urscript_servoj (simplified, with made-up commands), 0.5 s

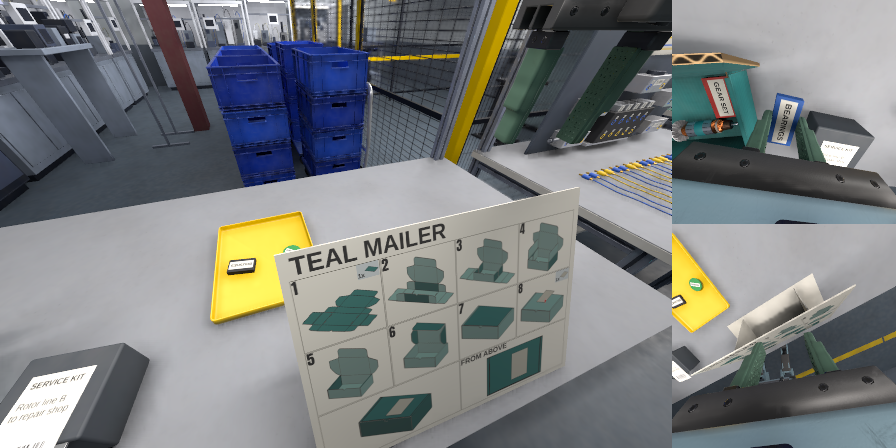R joints 158 38 -84 92 -59 115 -117, 452 -203 358, 0 0 -100, 1 -100 0, 55. L joints 120 99 -73 118 97 -102 31, 346 511 128, 0 0 -100, 19 -98 0, 33. Torso joints 325. Base. Head 0 41. Camera 224 0 433, 75 0 -66, 0 -100 0
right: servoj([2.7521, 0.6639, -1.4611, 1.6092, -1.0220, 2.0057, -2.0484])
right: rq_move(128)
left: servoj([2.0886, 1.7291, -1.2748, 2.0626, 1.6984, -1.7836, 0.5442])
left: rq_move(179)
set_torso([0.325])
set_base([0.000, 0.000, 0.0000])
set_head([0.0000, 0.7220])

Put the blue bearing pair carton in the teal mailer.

right: servoj([2.7531, 0.6629, -1.4609, 1.6088, -1.0218, 2.0065, -2.0480])
left: servoj([2.0724, 1.9251, -1.2944, 1.8564, 1.6571, -1.7711, 0.3417])
left: rq_move(201)
set_base([0.000, 0.000, 0.0001])
